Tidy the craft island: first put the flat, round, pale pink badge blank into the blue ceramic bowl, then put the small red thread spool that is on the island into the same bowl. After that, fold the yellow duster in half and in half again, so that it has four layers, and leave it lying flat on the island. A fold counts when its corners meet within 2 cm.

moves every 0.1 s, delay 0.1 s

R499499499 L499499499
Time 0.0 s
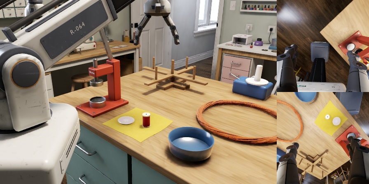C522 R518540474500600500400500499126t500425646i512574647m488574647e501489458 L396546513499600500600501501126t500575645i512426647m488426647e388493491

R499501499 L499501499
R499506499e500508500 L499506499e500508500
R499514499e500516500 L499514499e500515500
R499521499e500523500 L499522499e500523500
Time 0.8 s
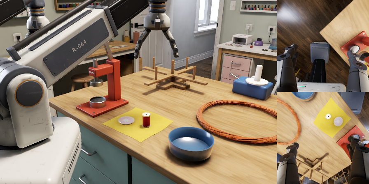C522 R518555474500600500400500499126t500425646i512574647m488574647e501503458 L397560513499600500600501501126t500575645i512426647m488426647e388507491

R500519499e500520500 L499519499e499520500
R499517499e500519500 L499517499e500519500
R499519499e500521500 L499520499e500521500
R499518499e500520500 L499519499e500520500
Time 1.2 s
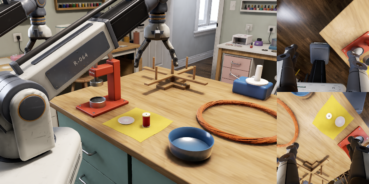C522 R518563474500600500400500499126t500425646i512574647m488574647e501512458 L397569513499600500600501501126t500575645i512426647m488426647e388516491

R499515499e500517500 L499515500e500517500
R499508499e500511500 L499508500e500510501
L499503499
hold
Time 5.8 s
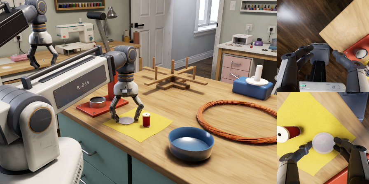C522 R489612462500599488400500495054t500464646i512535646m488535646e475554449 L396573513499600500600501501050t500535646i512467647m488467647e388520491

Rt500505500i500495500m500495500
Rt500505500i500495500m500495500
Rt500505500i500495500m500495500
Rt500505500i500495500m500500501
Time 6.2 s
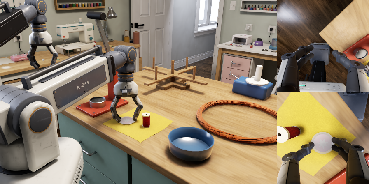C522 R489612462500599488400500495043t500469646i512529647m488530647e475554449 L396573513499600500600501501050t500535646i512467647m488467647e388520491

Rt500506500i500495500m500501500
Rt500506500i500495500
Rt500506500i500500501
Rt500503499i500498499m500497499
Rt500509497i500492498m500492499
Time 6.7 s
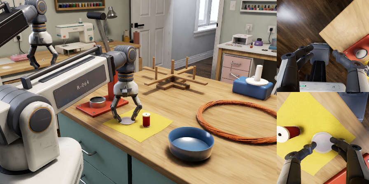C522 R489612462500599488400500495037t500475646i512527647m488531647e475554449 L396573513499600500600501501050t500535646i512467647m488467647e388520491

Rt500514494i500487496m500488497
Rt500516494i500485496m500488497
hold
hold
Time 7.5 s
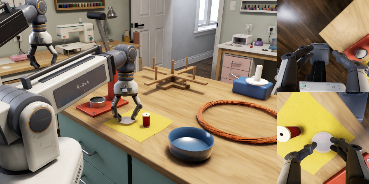C522 R490609462500599489400500496035t500475645i512527647m488528646e475552449 L396573513499600500600501501050t500535646i512467647m488467647e388520491

R503463496507506500500
R508456492508507500500m500493499
R519462482506506500500
R530474471503503500500t500513496i500488497m500492498
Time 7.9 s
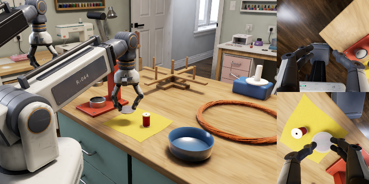C522 R492595460500600497400500504035t500475645i512528647m488528646e478540442 L396573513499600500600501501050t500535646i512467647m488467647e388520491

R539487464t500515495i500487496m500491497
R542495463t500516495i500485496m500489497
R543499463
R542499463500500499500
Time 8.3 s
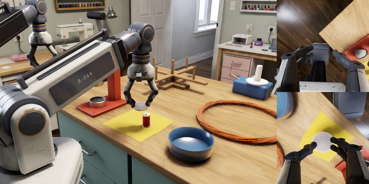C522 R508591446499600499400499506035t500475645i512527647m488528646e491537431 L396573513499600500600501501050t500535646i512467647m488467647e388520491

R542499462
R542499462
R542499463
R542499463
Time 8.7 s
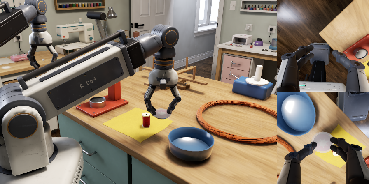C522 R525591431499600500400499506035t500475645i512527647m488528646e506537419 L396573513499600500600501501050t500535646i512467647m488467647e388520491

R540499465
R536501468t500514496i500487497m500491498
R524506478t500516495i500486496m500490498
R512510488t500511496i500489497m500493498
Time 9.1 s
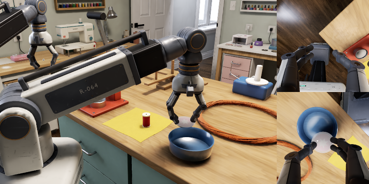C522 R541592417499600500400500506035t500475645i512527647m488528646e518538410 L396573513499600500600501501050t500535646i512467647m488467647e388520491

R504508496500500499500 L499499499
R500503498
hold
hold
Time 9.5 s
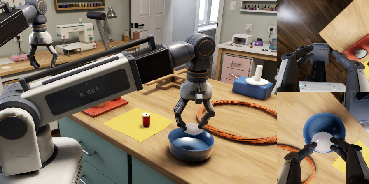C522 R543595416500600500400500506035t500475645i512527647m488528646e519540409 L396573513499600500600501501050t500535646i512467647m488467647e388520491

hold
hold
R499498501
hold
hold
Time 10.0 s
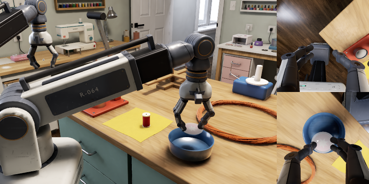C522 R543594416500600500400500506035t500475645i512527647m488528646e519539410 L396573513499600500600501501050t500535646i512467647m488467647e388520491

hold
R499507500
R499516500
R499523501
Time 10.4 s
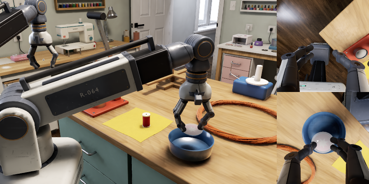C522 R542599416500600500400500506035t500475645i512527647m488528646e519542410 L396573513499600500600501501050t500535646i512467647m488467647e388520491

R499525501
R500524501
R500519500
R499513500
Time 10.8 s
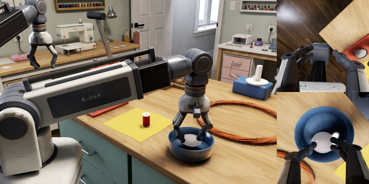C522 R543608417500600500400500506035t500475645i512527647m488528646e519550410 L396573513499600500600501501050t500535646i512467647m488467647e388520491

R499508500t500511497i500490497m500493499
R499504500t500507498i500493498m500496499
Rt500498500i500500499m500501500
Rt500492500i500505499m500505500
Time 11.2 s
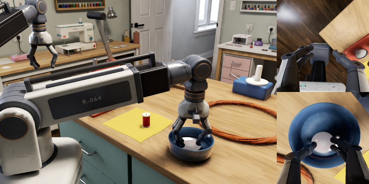C522 R543610417500600500400500506036t500475645i512527647m488528646e518552410 L396573513499600500600501501050t500535646i512467647m488467647e388520491

Rt500490501i500506500m500506501
hold
Rt500497500m500502500
Ri500501500
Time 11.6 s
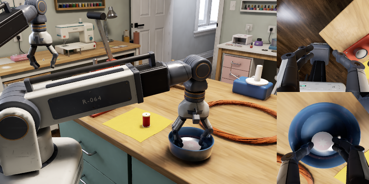C522 R543610417500600500400500506050t500466645i512533647m488533646e518552410 L396573513499600500600501501050t500535646i512467647m488467647e388520491

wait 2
R499488499
R499476499
R498460501
R494453505
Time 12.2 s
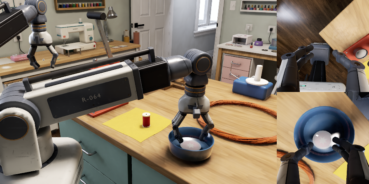C522 R542599417500600500400501506050t500466645i512533647m488533646e518545410 L396573513499600500600501501050t500535646i512467647m488467647e388520491

R482461518
R469477531
R460490541501500501500
R458495543
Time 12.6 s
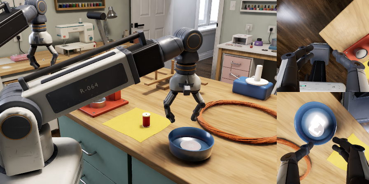C522 R532591428500600500400500506050t500466645i512533647m488533646e510537419 L396573513499600500600501501050t500535646i512467647m488467647e388520491

R458498543
R459499543
R460500542
R464501538
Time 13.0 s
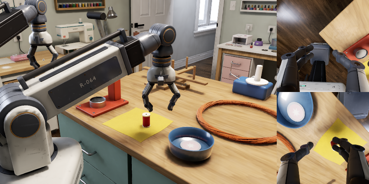C522 R516591446500600500400500506050t500466645i512533647m488533646e496537432 L396573513499600500600501501050t500535646i512467647m488467647e388520491

R474506526
R486510514
R494508505
R498503501
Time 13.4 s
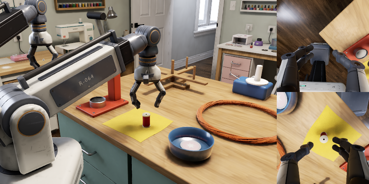C522 R509594454500600500400500506050t500466645i512533647m488533646e490540438 L396573513499600500600501501050t500535646i512467647m488467647e388520491

hold
hold
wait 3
R500499498
hold
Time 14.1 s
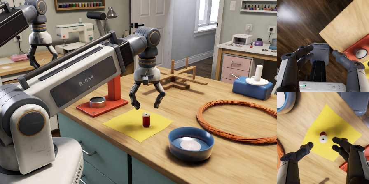C522 R509594453500600500400500506050t500466645i512533647m488533646e490540437 L396573513499600500600501501050t500535646i512467647m488467647e388520491

hold
hold
R500507499
R500515499
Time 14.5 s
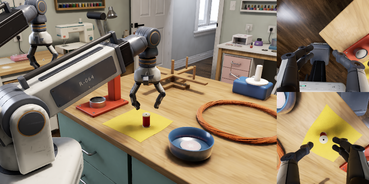C522 R509595453500600500400500506050t500466645i512533647m488533646e491541437 L396573513499600500600501501050t500535646i512467647m488467647e388520491

R500521498
R500520498
R500516498
R500509499
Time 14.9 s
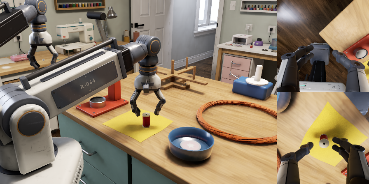C522 R509603453500600500400500506050t500466645i512533647m488533646e491547437 L396573513499600500600501501050t500535646i512467647m488467647e388520491

R500504499
hold
hold
Rt500504500i500496500m500496500
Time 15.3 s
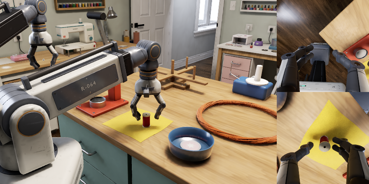C522 R509605453500600500400500506049t500467645i512533647m488532646e491548437 L396573513499600500600501501050t500535646i512467647m488467647e388520491

Rt500505500i500495500m500495500
Rt500505500i500495500
Rt500505500i500495500m500495500
Rt500505500i500495500m500495500
Rt500505500i500495500m500495500
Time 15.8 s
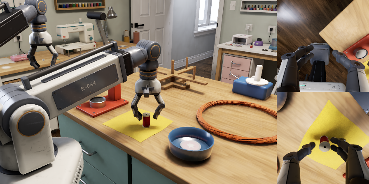C522 R509605453500600500400500506035t500474645i512526647m488525646e491548437 L396573513499600500600501501050t500535646i512467647m488467647e388520491

Rt500505500i500495500m500496500
Rt500505500i500495500m500496500
Rt500505500i500495500m500496500
Rt500505500i500495500m500496500
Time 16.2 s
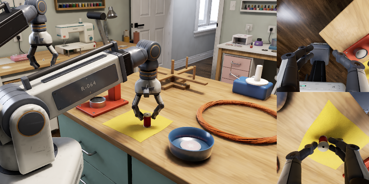C522 R509605453500600500400500506025t500479645i512521647m488521646e491548437 L396573513499600500600501501050t500535646i512467647m488467647e388520491

Rt500505500i500495500m500496500
Rt500499500i500495500m500501500
Rt500499500i500495500
Rt500505498i500498499m500496499
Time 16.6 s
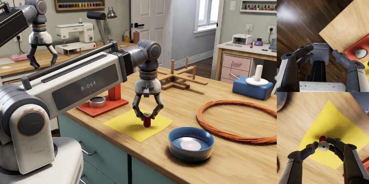C522 R509605453500600500400500506022t500479646i512516647m488521647e491548437 L396573513499600500600501501050t500535646i512467647m488467647e388520491

Rt500511496i500496498m500493498
Rt500509497i500497498
Rt500508497i500495498
Rt500508498i500494498m500493498
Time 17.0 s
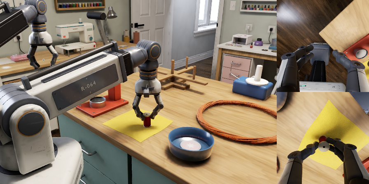C522 R509605453500600500400500506019t500482645i512517646m488520646e491548437 L396573513499600500600501501050t500535646i512467647m488467647e388520491

hold
hold
R499489500t500509497
R499478499
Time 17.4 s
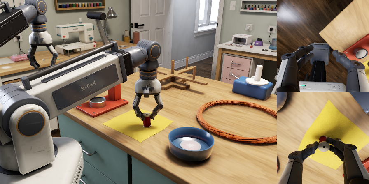C522 R509604453500600500400500506019t500482645i512517646m488520646e491548437 L396573513499600500600501501050t500535646i512467647m488467647e388520491

R500463497i500493498m500492498
R504456493
R513462480t500510496
R523475466t500511496i500492497m500491497
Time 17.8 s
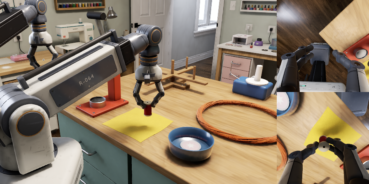C522 R512589450500600501400500506018t500483645i512516646m488520646e493536434 L396573513499600500600501501050t500535646i512467647m488467647e388520491

R529488456499500500500m500490497
R531495454
R531499453
R531499453
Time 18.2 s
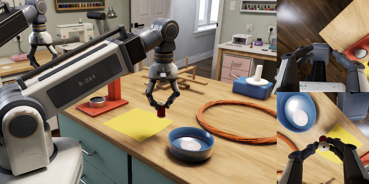C522 R524586432500600500400500506018t500483645i512516646m488520646e503533421 L396573513499600500600501501050t500535646i512467647m488467647e388520491

R531499453
R531499454
R530499456
R527500460
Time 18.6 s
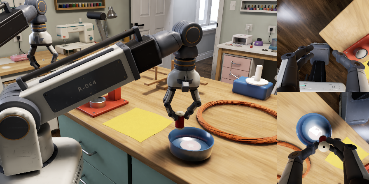C522 R538586411499600500400499506018t500483645i512516646m488520646e514533407 L396573513499600500600501501050t500535646i512467647m488467647e388520491

R518505472
R509510484
R503508494
hold
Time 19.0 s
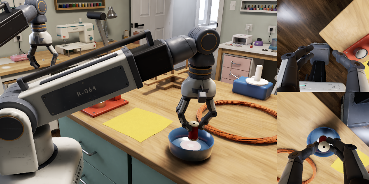C522 R542590405500600500400500506018t500483645i512516646m488520646e518536400 L396573513499600500600501501050t500535646i512467647m488467647e388520491

hold
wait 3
R498498500
hold
hold
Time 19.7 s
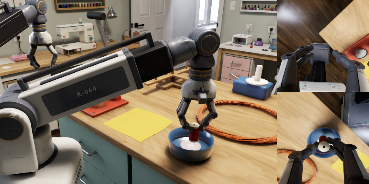C522 R542589405500600500400500506018t500483645i512516646m488520646e518536401 L396573513499600500600501501050t500535646i512467647m488467647e388520491

R499499500
hold
R500500500
R500506499
R500514499
R499521498
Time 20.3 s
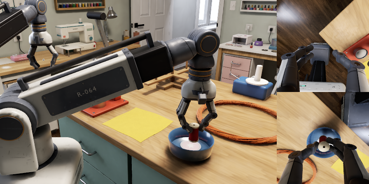C522 R542593405500600500400500506018t500483645i512516646m488520646e518538401 L396573513499600500600501501050t500535646i512467647m488467647e388520491

R499524498
R499521499
R500516499
R500511499
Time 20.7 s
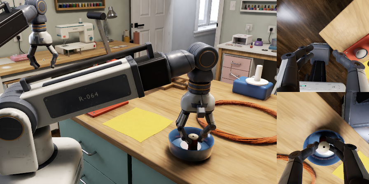C522 R542601405500600500400500506018t500483645i512516646m488520646e518545400 L396573513499600500600501501050t500535646i512467647m488467647e388520491

R499508499t500508497i500494498m500492498
R499503500t500503499i500498499m500497499
Rt500499500i500501500m500501500
Rt500498500i500502500m500502500
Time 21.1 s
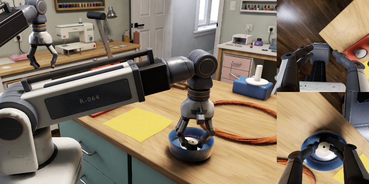C522 R542604405500600500400500506019t500482645i512517646m488520647e518547400 L396573513499600500600501501050t500535646i512467647m488467647e388520491

Rt500497500i500503500m500503500
Rt500496500i500504500m500504500
Rt500493500i500508500m500507500
Rt500494500m500503500
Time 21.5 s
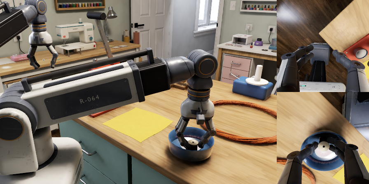C522 R542604405500600500400500506029t500477646i512522647m488525647e518547400 L396573513499600500600501501050t500535646i512467647m488467647e388520491

hold
Rt500498500
hold
hold
R499489499 L501499493500506499500
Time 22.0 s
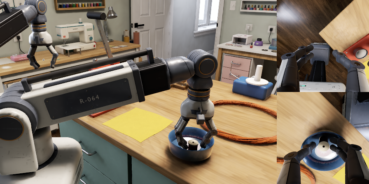C522 R542604405500600500400500506037t500473646i512526647m488526647e518547400 L396573513499600500600501501050t500535646i512467647m488467647e388520491

R499477500 L503501485500511499500
R495465506500498500500 L505502475500516499500
R490463515500495500500 L508503469500519500500
R481474530500489500500 L511504464500520500500
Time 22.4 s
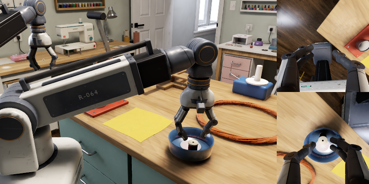C522 R540592407500600500400500503037t500473646i512526647m488526647e517538403 L399574504500600500598500481050t500535646i512467647m488467647e389522483

R473489542500485500500t500496500i500504500m500504500 L514505462500520500500
R468498549500482500500t500493500i500507500m500507500 L516505461500520500500
R468500551501482500500m500506500 L518505462500520500500
R469500551501482500500 L520506463500520499500
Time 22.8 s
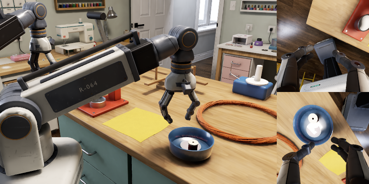C522 R529590426500600499402500479047t500467646i512532647m488532647e507536417 L405576489499600500589501454050t500535646i512467647m488467647e394524468

R469502550501482500500 L522506464500520499500
R472507545500483500500 L524506465500520500500
R476514538500486500500 L527506467500520500500
R485518523501492501500 L529506469499520500500
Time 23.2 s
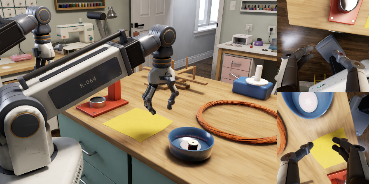C522 R518593445501600499410500457050t500466646i512533647m488533647e498539432 L415579475500600501572501431050t500535646i512467647m488467647e401527456

R493518510 L530506470499520500500
R498511502 L532507472500520500500
L533507475500520499500
R499499499 L534507478500520499500
